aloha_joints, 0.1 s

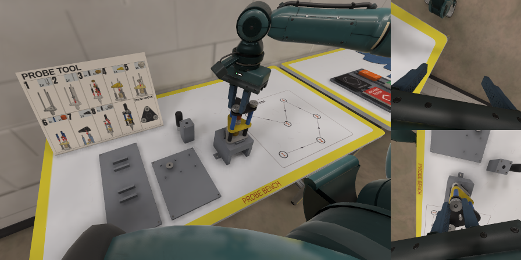R joints 114 66 -111 111 100 -88 109, 414 -315 1040, 0 0 -100, 91 40 0, 24. L joints 93 96 -99 136 -94 86 -123, 278 360 968, 0 -1 -100, -29 96 -1, 110. Torso joints 426. Base. Head -26 46. Camera 102 -35 1356, 63 -30 -72, -43 -90 0
[1.617, 1.679, -1.722, 2.377, -1.646, 1.498, -2.146, 1.00, 1.997, 1.159, -1.930, 1.943, 1.742, -1.541, 1.906, 0.22, 0.426, 0.000, 0.000, 0.000, -0.450, 0.798]

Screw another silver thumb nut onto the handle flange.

[1.619, 1.678, -1.720, 2.377, -1.644, 1.501, -2.146, 1.00, 2.036, 1.153, -1.977, 1.938, 1.753, -1.524, 2.344, 0.00, 0.425, 0.000, 0.000, 0.000, -0.450, 0.798]
